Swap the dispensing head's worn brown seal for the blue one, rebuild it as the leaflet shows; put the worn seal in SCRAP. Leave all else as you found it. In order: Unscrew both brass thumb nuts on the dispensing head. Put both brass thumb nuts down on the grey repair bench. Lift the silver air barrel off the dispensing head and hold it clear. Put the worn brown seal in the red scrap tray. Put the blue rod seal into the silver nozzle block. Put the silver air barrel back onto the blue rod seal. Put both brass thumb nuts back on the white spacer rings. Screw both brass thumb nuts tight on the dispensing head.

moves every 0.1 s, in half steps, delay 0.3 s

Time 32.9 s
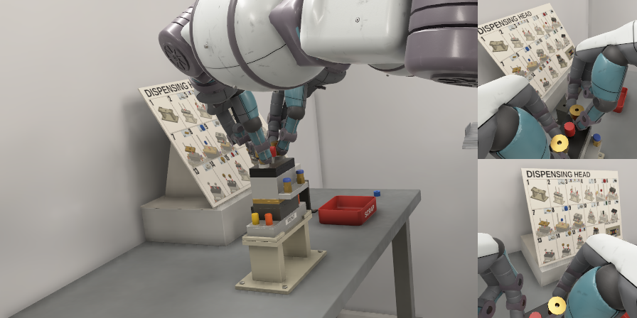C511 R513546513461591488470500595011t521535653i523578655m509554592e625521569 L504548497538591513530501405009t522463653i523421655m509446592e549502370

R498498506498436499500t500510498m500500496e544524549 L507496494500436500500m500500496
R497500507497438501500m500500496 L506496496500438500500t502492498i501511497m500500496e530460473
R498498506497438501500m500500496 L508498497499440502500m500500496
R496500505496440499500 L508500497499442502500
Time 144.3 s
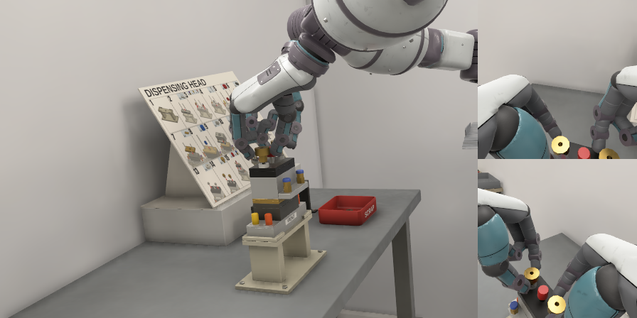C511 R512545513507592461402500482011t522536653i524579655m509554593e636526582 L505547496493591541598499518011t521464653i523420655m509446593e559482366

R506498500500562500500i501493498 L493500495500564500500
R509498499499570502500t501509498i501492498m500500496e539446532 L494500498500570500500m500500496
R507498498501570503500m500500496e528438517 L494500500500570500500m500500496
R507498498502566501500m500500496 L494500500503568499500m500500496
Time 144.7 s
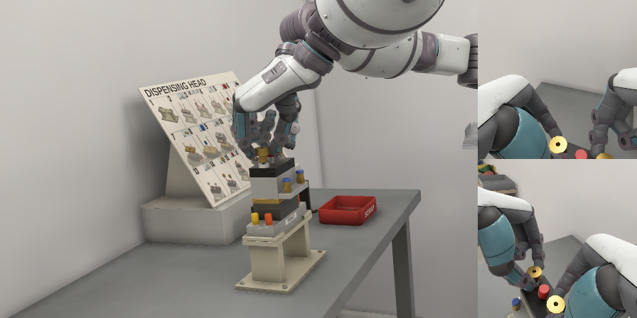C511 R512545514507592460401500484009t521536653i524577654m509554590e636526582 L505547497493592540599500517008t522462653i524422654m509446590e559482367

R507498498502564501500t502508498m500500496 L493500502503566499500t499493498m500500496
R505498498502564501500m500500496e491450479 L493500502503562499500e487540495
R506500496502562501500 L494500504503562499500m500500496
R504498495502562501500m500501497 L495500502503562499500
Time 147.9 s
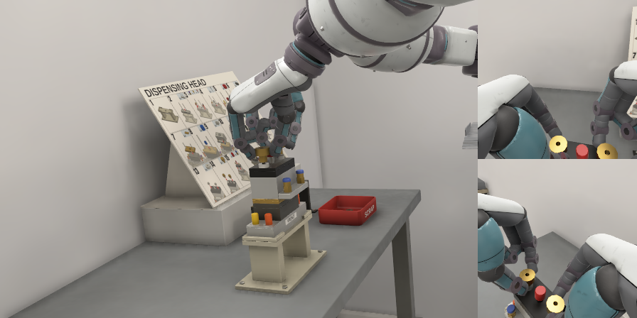C511 R512545514499591460400500505009t521537653i524578654m508554587e640521585 L505547497502592540600500496007t522462653i523422654m509446589e559488362

R504500495502564501500m500500496e482454474 L493498502503562499500t500494498m500500496
R504500495502562501500m500501497 L493498502503562499500
R502498494503562499500e463460452 L494500504503564499500t500493498m500499497
R503500493503564499500 L494500504503564499500
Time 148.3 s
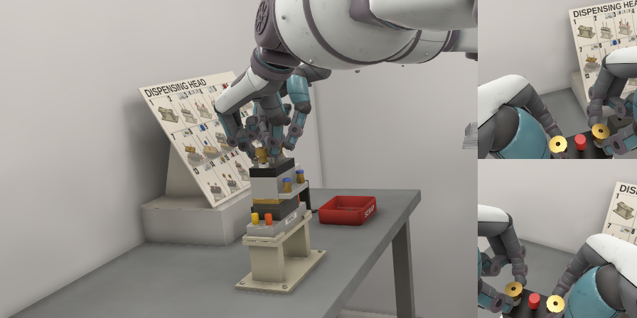C511 R513545514480591464413500550008t521537653i524578654m508554582e642513586 L505547497520592534587499451007t522461653i523422655m509446584e558496357

R501500492503570499500e451464432 L496500505501568498500
R501498492503568499500t502507499i500495499m500501499e447466424 L496500505501568498500t500494499i501507498
R500498496503544497500t500502500i500498500m500501500 L497500503501544498500t500498500i500502500
R498500499503512497500t500499500i501500500m500499500 L499500502501512498500t500501500i500500499m500500501
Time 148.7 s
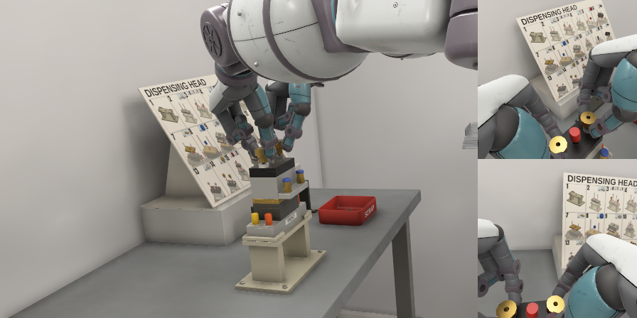C511 R513545513466591476444500583009t521537653i524578654m509555579e636506577 L504547497533592522556500417008t522462652i523422655m509445580e553501362

R499500504503474499500i501500500m500499501 L503498497500472500500i500499500
R496502505501444498500t501499500i500501500 L504500495500444500500t499501500e528490442
R497500507500430500500t501499500e546528565 L505498493500432500500t500501500i500499500
R498500506500432500500t500497500i499503500e546530560 L507498494500432500500t500503500i500497500e521484467
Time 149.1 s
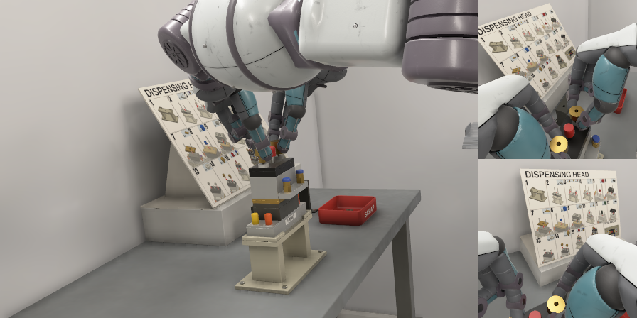C511 R513545513461591488472500596010t520536653i524578655m509555579e629501568 L504547497539591512529500404009t522463653i523421655m509445580e549504371

R497500507497436501500t500496500i499504500e541524550 L506498496502436501500t500505500i499495500m500500502e530474460
R494502504498436499500e535518539 L506502496502438501500t500505500i499495500m500501507
R494500504498436499500i500503500m500499506 L506498496499438502500t500503500i500497500m500500507e522460487
R495498502497436501500t501499500i500502500m500500507 L507498498499438502500m500500504
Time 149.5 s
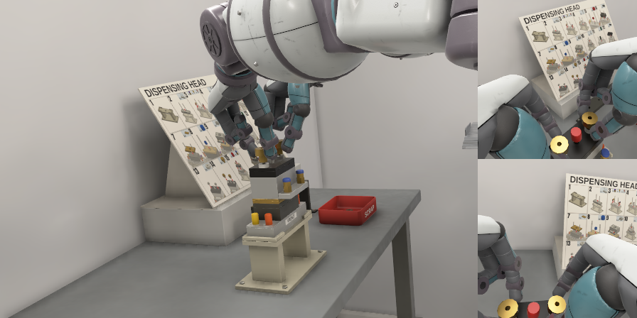C511 R513545513470592474434499575013t521534653i524580655m509555579e637506579 L504547497531591526567499425012t522464653i523419655m509445580e555500360

R494500504496438500500m500500508 L507502498499436502500i500501500m500500503e508464512
R492500503496436500500t501502500i500499500m500501509 L506502500500436500500t500499501i500502500m499500506e499468525
R491500501498432499500t500506500i500495500 L506500500497434501500t500496500i500505500e490474539
R492500499498430499500t500505500 L506500502497430501500t500492500i501508500
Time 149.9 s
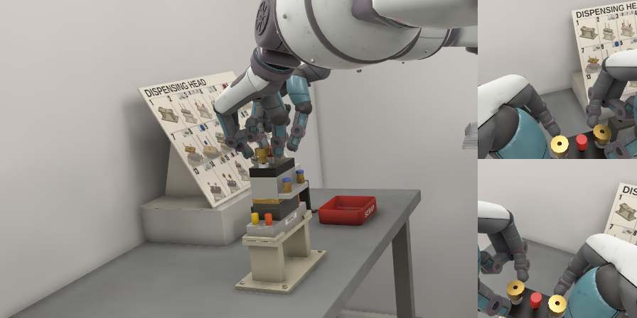C511 R513545513485592464408500538017t521531653i523584655m509554584e642512585 L505547496516591538592499462019t522469653i523414655m509445587e559494356

R493500497498430499500t500504500i500495500m500500501 L507500503497430501500t500495500i501505500m500500501
R496500500497452501500t500501500i500499500e461544466 L505500504499452502500t499497500i500504500
R497500501498482499500t500505499i500497499m500500497 L503500503497482501500t500499499i500502499m500500499
R500500500498520499500t501508498i501494498m500499496 L498500499498520499500t501496498i501506498m500500497
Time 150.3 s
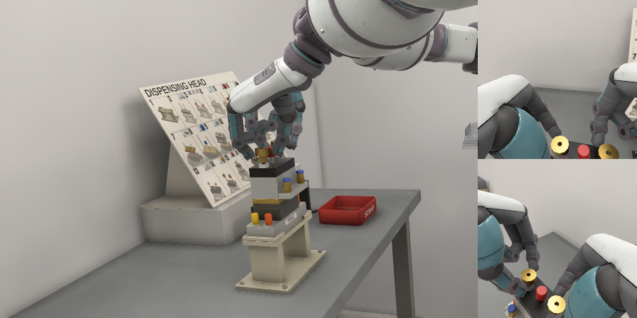C511 R512545513504592461400500491012t521535653i523581655m509555593e638522583 L505547496497591541600499509013t522465653i523419655m508445593e558487363

R505500498500552500500t501508498i501493498m500499496 L495500496498552499500t501493498i501509497m500501496
R509500499500568500500t501510497i501493498m500500496 L495500496500568500500m500500496e506560434
R507500498501570503500t501510498m500500496 L494498498500570500500m500500496
R507500498501568503500m500500496e519456512 L494500500502568501500i501508498m500500496
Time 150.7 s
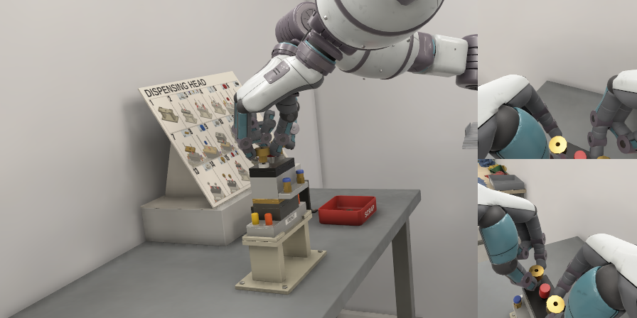C511 R512545514510592461403500476010t521536653i524578654m509554591e634527580 L505547497491591539597500524009t521463653i523421655m508445592e558483369

R505498498502566501500t502509498m500500496 L493498502502566501500m500500496
R505500498500564500500m500500496 L493498502503564499500m500500496
R504500495502562501500 L493498502503564499500
R504498495502562501500m500500496e476458467 L495498502503562499500m500500496e482538508
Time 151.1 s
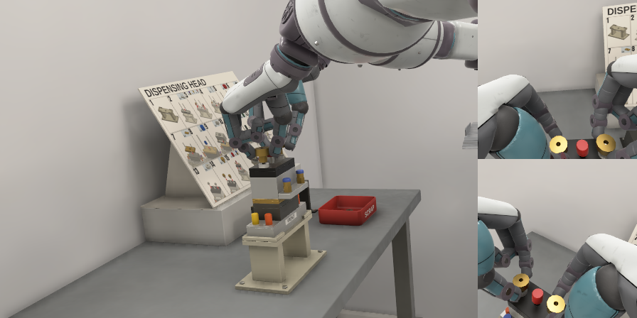C511 R512545514490591461403500525008t521537653i524577654m509554586e642518587 L505547497510592538597500476008t522462653i523422654m508445587e559493358

R504498495503564499500 L495500502503562499500
R502498494503564499500 L495500502503564499500t499493498m500499497
R503498493503566499500m500502499e453464437 L496500505503568499500
R503498493503570499500e447468426 L495500507501570498500
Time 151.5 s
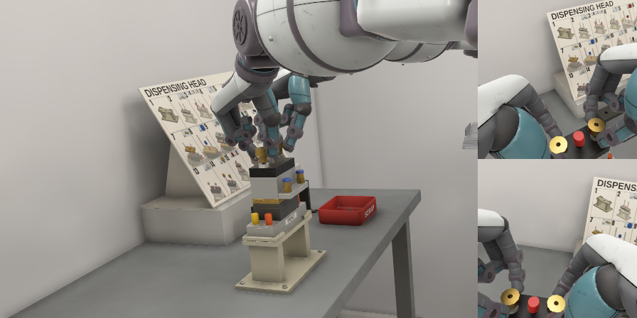C511 R513545514473591469424500565008t521537653i524578654m509554581e640511583 L505547497526592530576499435008t522462653i523422654m509445582e556499358

R500498494504552500500e457478439 L498500506501552498500
R499498497504524500500 L499500502503526499500
hold
R500498500501502498500
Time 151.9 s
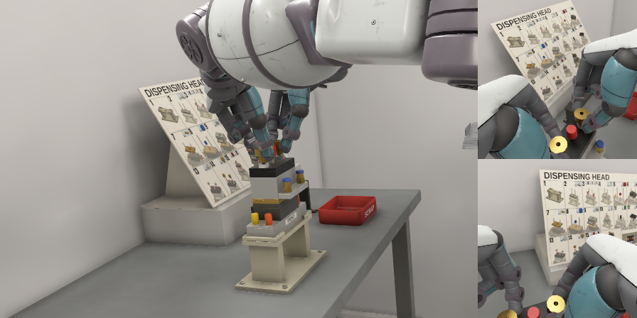C511 R513545513461591484463501593009t521537653i524578654m509556579e631504572 L504547497537592515537500407008t521462652i523422654m509444579e550504368

hold
Rt503508499i501494499 Lt500494499m500500499
Rt501503499i500497499 Lt500497499i500504499
R500498500501498498500t500500499i500501500 L500500500498498499500t500501500i500499500m500500501
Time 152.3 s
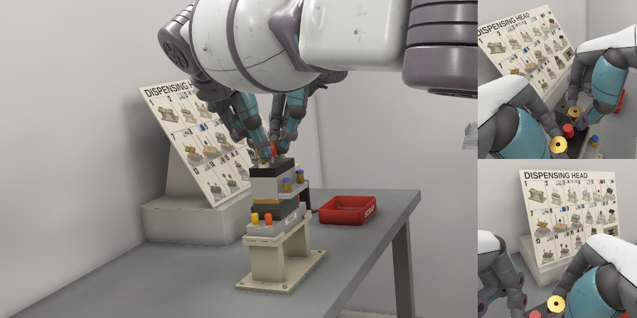C511 R513545513460591489473499596009t520537653i524578654m509556579e628503568 L504547497539591511527501404008t521462652i523422654m509444579e548505371

R499498502501478498500t500500499 L501500498498476499500m500500501
R496500505501450498500t500499500i500501500e537512550 L502500494500450500500t500501500i500499500
R499500508498432499500i500501500 L505498491502434501500i500499500
R500498506498430499500t500498500i499502500 L507496494501432503500t500502500i500498500
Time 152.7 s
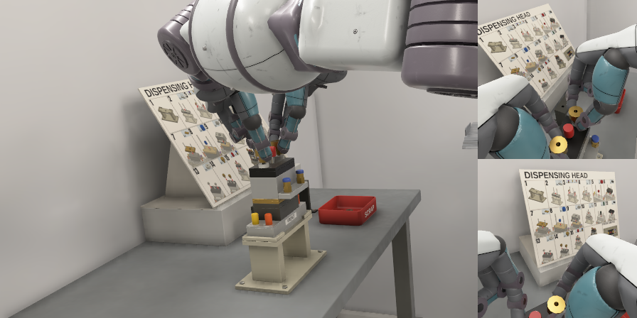C511 R513545513461591489471499596011t520536653i523579654m509556579e628503568 L504547497539591511529500404010t521463652i523421655m509444579e548505371

R497502507498434499500t500497500i499503500e541530554 L506498496499436502500t500503500i499497500e528480459
R493502506497436501500i500503500m500499502e536516541 L503500497500438500500
R494500504497438501500t501497500m500499505e531522535 L504502495500438500500
R495498502497438501500i500502500m500498509 L508498497499438502500t500502501i500499500m500501506
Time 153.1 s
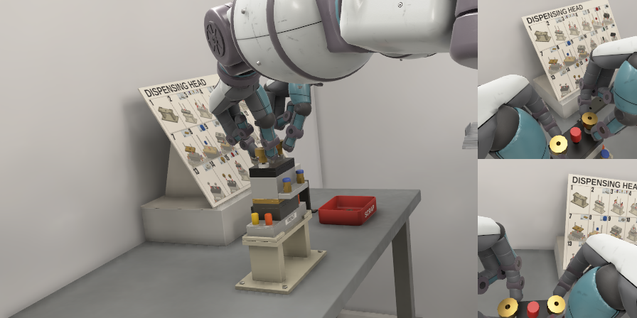C511 R513545513471592474432499573014t520534653i523581654m509556579e636507579 L505547497530591528568500427013t521464652i523418655m509444580e555501360

R496500505497436501500i500502500m500499509 L509498499499438502500t500502501i500499500m500500507
R494502504498436499500t501500501m500500509 L508502501499436502500t501501501i500501500m500501512e500472522
R490502503496434499500t501503501i500498501 L506502502497434501500t501496500i501504500e491478535
R490502498496430499500t500507500i500494500 L504500501497432501500t500494500i500505500
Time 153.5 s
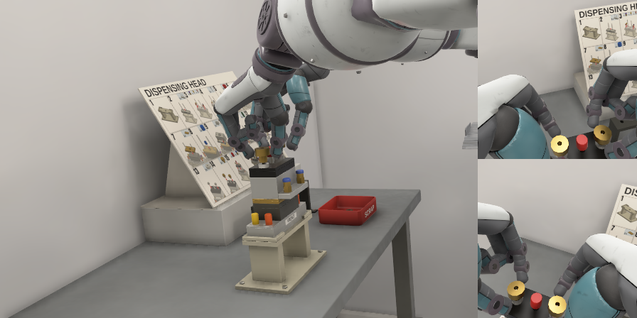C511 R512545513485592464407499536017t521531653i523584654m509554586e642512585 L505547496515591538593499464016t521467653i523416655m509445583e559495356

R492500499498428499500t500506500i501491500 L506500502497430501500i500505500e487452568
R496498500497444501500t500505500i501495500 L506498502497444501500t500499500i500502500
Rt500502499i500499499m500500499 L504500501497472501500t501496499i501504499m500500498
R500500500500510500500t500506498i500497498m500500497e506494507 L498500499497508501500t501493498i501507498m500501496
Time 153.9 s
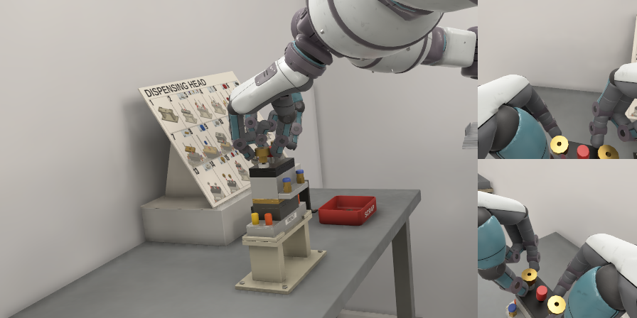C511 R512545514505592461401500488013t522535653i523581655m509554593e638523584 L505547496496591541599499512011t521464653i523420655m509446593e558489362

R504500500501544498500t501508498i501493498m500499496e535468532 L496500499498544499500t501492498i501508498
R507500498500564500500m500500496 L494500498500564500500t501491498i501509498m500500496
R507500498499570502500t501509498m500500496 L493500497500570500500t501492498m500500496
R507500498501568503500i501493498m500500496e522468515 L494500500500570500500m500500496
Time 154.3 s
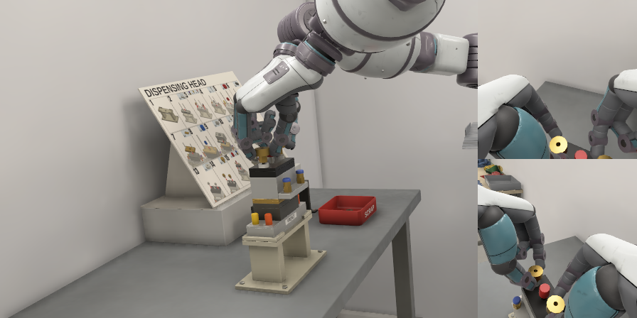C511 R512545514509592461402500479010t521536653i524578654m509555591e634526580 L505547497491591539598500522008t521462653i523421655m509446590e557484369

R507500498502566501500t502509498m500500496 L494500500503568499500m500500496
R505500498502564501500i501492498m500500496 L493500502503564499500m500500496
R506500496502562501500 L493500502503562499500
R504498495502562501500m500500496 L494500504502562501500t500493498m500500497
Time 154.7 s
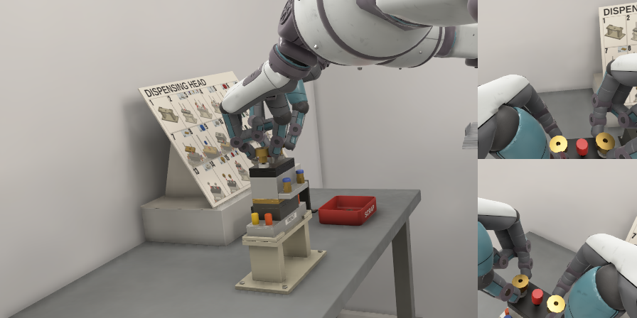C511 R512545514489591461404500528009t521537653i524578654m509554586e642518587 L505547497511592538596500473007t522461653i523421655m509446585e558494358

R504500495503562499500 L494500504502562501500
R504498495503564499500e465460452 L494500504503564499500m500499498
R502500494503566499500m500501498 L496500505501566498500e468530546
R501498492503570499500e449454425 L496500505501570498500m500498498
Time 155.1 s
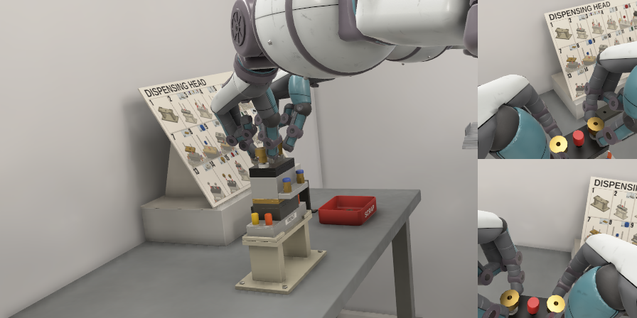C511 R513545514472591469426500567009t521537653i524577654m509555581e640511584 L505547497526592529575500433007t521461653i523422655m509446581e557499357

R502500494503560499500t501505499i500496499e454460429 L498500506501560498500t500496499i501505499m500500499
Rt500501500i500499500m500499501 L499500504501532498500t500499500i500501500m500501501
R500498500503496497500t501500500i500501500 L500500500501496498500t500501500i500499500
R499500504501460498500t501499500 L503500497501460498500
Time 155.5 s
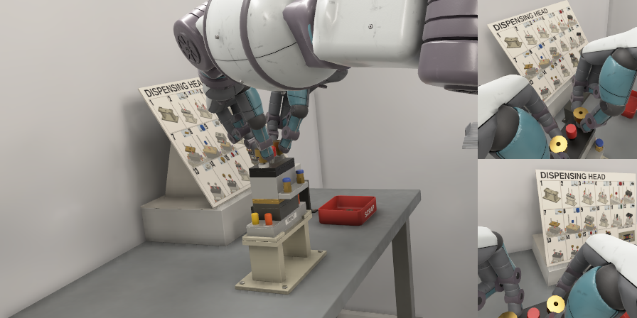C511 R513545513461591485465500594009t521537653i524577654m509555579e632504573 L504547497537592514535500406008t521462653i523422655m509444579e551504366

R496500505501438498500t501499500i500501500e547520563 L505500493500436500500t500501500i500499500
R497500507500430500500t500498500i500501500 L507498494500430500500t500501500i500499500
R498500506498432499500t500495500i500504500 L506498496502434501500t500505500i499496500
R496502505498436499500t500496500e539520545 L506500496502438501500t500505500i499495499m500500506
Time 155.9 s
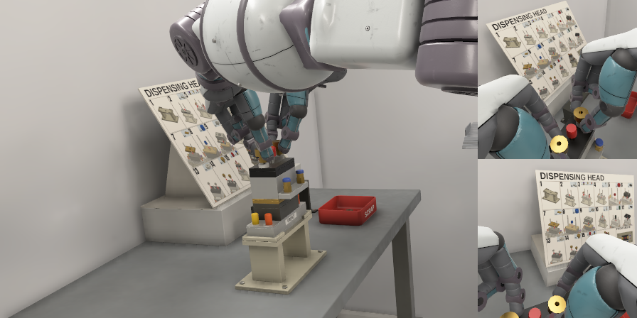C511 R513545513463591482455499589011t521535653i524579655m509554580e631502571 L504547497537591518545499411010t522463653i523420655m509446580e550505367

R494502504498438499500i499503500m500500503 L506500496499440502500m500500507e520474482
R494498504497438501500i499503500m500500507e525530531 L508498497497438501500t500502500i500498500m500500508
R494502504497436501500m500499509 L507500498497436501500m500500506
R492498503497436501500m500500508 L506500502499438502500m500501504e502468518
